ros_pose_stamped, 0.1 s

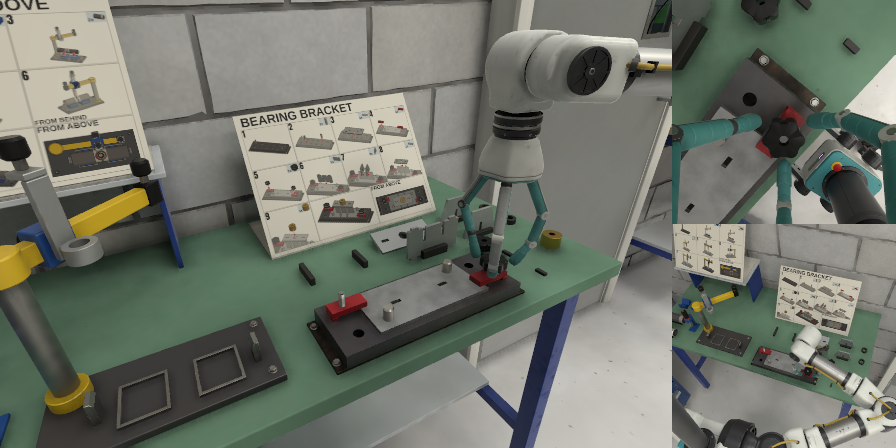R 480 -200 885, 0 0 -100, -99 -12 0, 52, tips 0 -32 199, 28 16 199, -28 16 199. Base. Camera 142 244 1225, 80 -39 -46, -47 -88 -6
pose: {position: {x: 0.4797, y: -0.2004, z: 0.8854}, orientation: {x: -0.749, y: 0.662, z: 0.000, w: 0.002}}
gripper: {position: 0.0517}
thumb: {thumb_x: 0.0000, thumb_y: -0.0322, thumb_z: 0.1994}
index: {index_x: 0.0281, index_y: 0.0160, index_z: 0.1993}
middle: {middle_x: -0.0278, middle_y: 0.0162, middle_z: 0.1991}
base: {forward: 0.0000, left: 0.0000, turn_left: 0.000}

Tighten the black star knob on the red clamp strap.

pose: {position: {x: 0.4796, y: -0.2002, z: 0.8856}, orientation: {x: -0.750, y: 0.662, z: 0.000, w: 0.001}}
gripper: {position: 0.0492}
thumb: {thumb_x: 0.0000, thumb_y: -0.0302, thumb_z: 0.1994}
index: {index_x: 0.0261, index_y: 0.0150, index_z: 0.1993}
middle: {middle_x: -0.0268, middle_y: 0.0152, middle_z: 0.1991}
base: {forward: -0.0002, left: 0.0000, turn_left: 0.000}
